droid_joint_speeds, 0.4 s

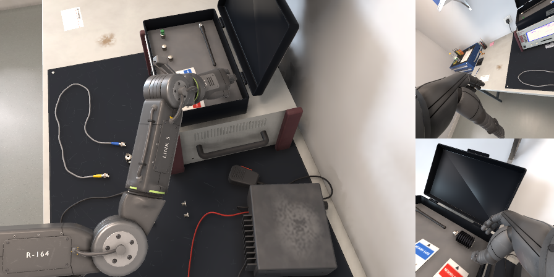R joints 57 52 -37 86 36 -66 65, 675 -392 306, 42 19 -89, 75 -62 22, 45, tips 13 10 105, 20 68 105, 5 68 105, -8 34 56, -18 33 50. L joints 3 108 17 133 89 -67 51, 416 298 377, 0 0 -100, -100 0 0, 81, tips 13 10 103, 18 -89 104, 3 -89 105, -11 -90 102, -24 -88 86. Torso joints 830. Camera 194 -669 969, 44 27 -85, 52 -86 -1

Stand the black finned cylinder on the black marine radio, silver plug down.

[0.13, -0.20, -0.04, -0.30, -0.09, -0.05, 0.01, 0.44, 0.000, 0.000, 0.000, 0.000, 0.000, 0.000, 0.000, 0.000, 0.000, 0.000, 0.000, 0.000, 0.000, 0.000, 0.000, 0.00, 0.00, 0.00, 0.00, 0.00, 0.00, 0.00, 0.00, 0.000, 0.000, 0.000, 0.000, 0.000, 0.000, 0.000, 0.000, 0.000, 0.000, 0.000, 0.000, 0.000, 0.000, 0.000, 0.000]
